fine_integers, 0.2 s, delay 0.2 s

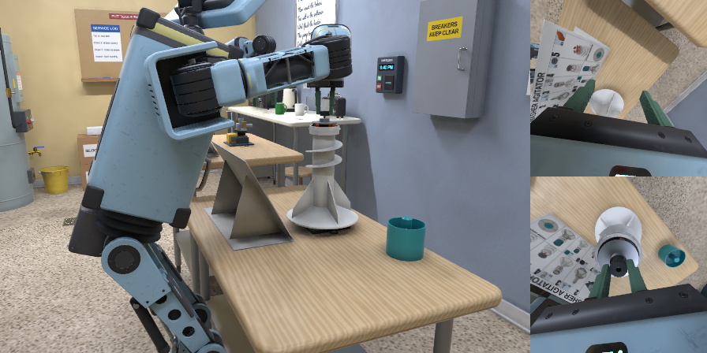R 510 43 387, 0 0 -100, 81 -58 0, 29. L 420 353 400, 0 0 -100, 95 31 0, 80. Base. Camera -125 -1123 494, 34 91 -24, 94 -35 -1
50995,4334,38738,-27950,-14327,-76,2911,42046,35312,40005,-18429,-25427,-29,7993,0,0,0

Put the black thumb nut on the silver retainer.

51050,4435,38468,-27960,-14341,-37,2426,42064,35300,40020,-18429,-25426,-31,7993,-4,-3,0
